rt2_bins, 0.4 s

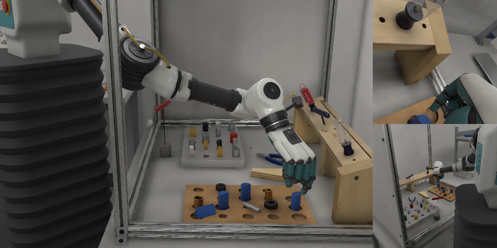R 276 -751 855, 0 1 -100, -7 -100 0, 15, tips 15 26 125, 16 68 126, 6 43 74, -10 40 66, -21 39 59. Base. Camera -505 -1292 1315, 60 73 -32, 77 -64 -1

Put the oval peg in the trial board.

0 128 128 115 128 128 128 215 128 128 128 128 128 128 128 128 128 128 128 128 128 128 128 128 128 128
